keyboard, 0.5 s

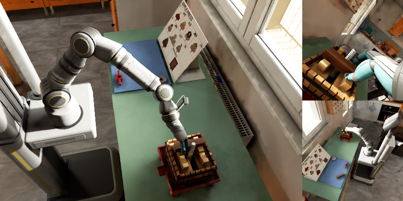R 127 797 424, 20 97 -14, 27 -19 -94, 24, tips 14 21 105, 18 58 105, 2 58 106. Base. Camera 987, 1 78 63, 100 -1 0

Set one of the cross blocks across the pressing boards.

> r1 z7 thumb 0 -3 0 index 0 1 -1 middle 0 1 0
